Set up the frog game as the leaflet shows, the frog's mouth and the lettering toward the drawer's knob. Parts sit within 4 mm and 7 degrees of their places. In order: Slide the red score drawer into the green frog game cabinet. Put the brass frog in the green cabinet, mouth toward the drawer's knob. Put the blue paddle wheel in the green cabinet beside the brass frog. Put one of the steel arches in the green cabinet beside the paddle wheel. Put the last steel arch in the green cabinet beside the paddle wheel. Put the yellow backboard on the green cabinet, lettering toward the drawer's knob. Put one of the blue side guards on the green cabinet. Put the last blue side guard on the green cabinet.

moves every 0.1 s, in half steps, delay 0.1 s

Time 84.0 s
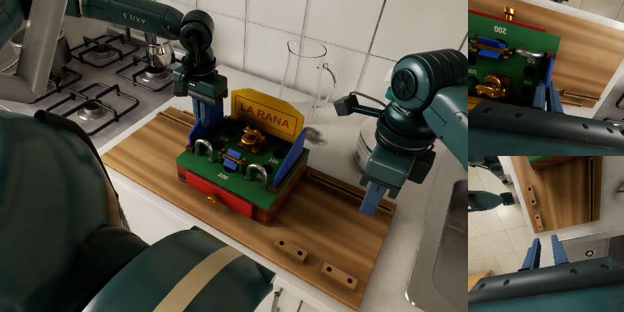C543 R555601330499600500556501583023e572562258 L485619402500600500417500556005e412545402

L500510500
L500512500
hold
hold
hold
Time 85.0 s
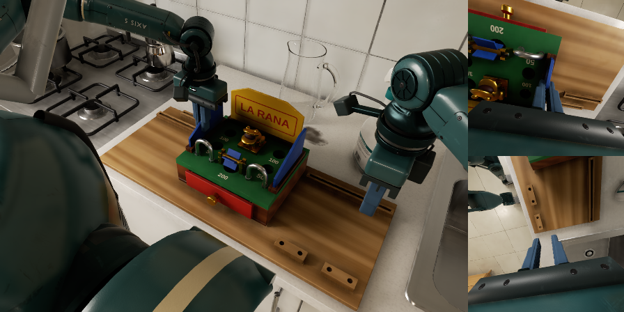C543 R555601330499600500556501583023e572562258 L485622402500600499417500556005e413547402

hold
L500506500500500500517
hold
hold
L500500500503500499500
hold
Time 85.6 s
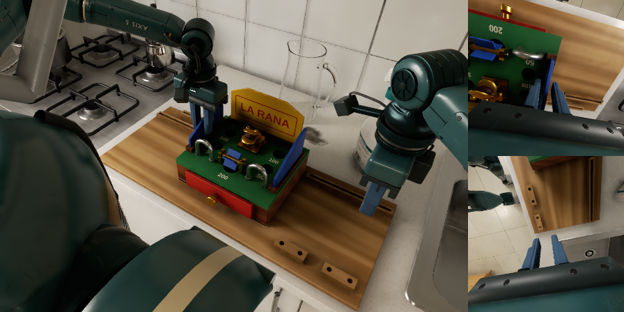C543 R555601330499600499556501583023e572562258 L485623402499600499417500556022e413547402

hold
hold
hold
L500476500
L500450500
L499426504
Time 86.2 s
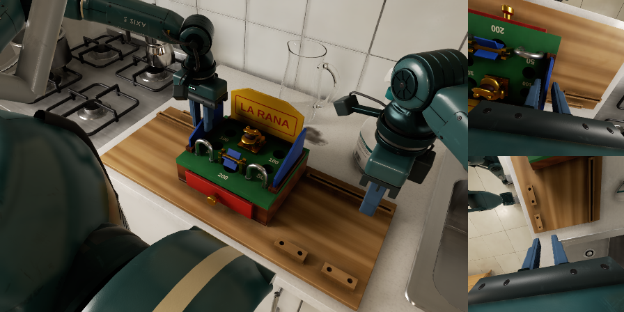C543 R555601330499600500556501583023e572562258 L485620402500600500417500556022e412546402

L493416515
L484416541
L475426568
L471446581
L470468576
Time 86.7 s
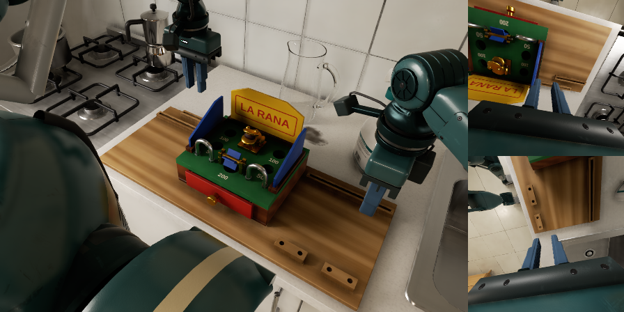C543 R555601330499600500556501583023e572562258 L482600410500600500417500556022e408539400

L478484558e492496499
L485492537
L494496519
hold
hold
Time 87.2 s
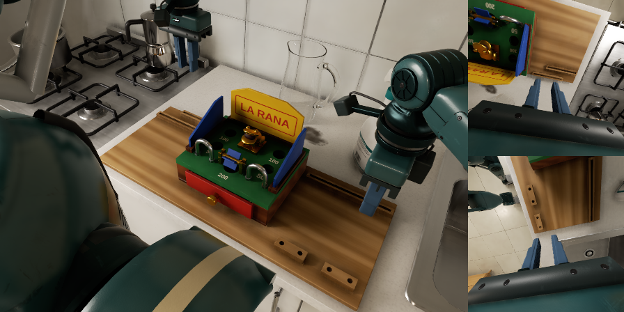C543 R555601330499600500556501583023e572561258 L477595424500600500417500556022e405539400

hold
hold
hold
hold
hold
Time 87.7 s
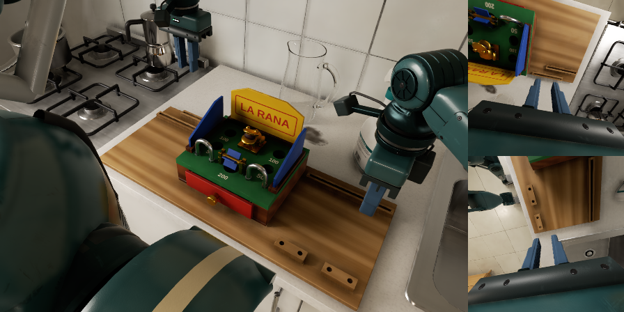C543 R555601330499600500556501583023e572561258 L477596424500600500417500556022e405539400

hold
hold
hold
hold
hold
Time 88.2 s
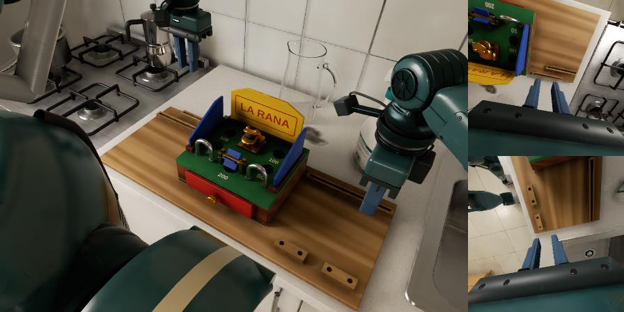C543 R555601330499600500556501583023e572561258 L477596424500600500417500556022e405539400

done
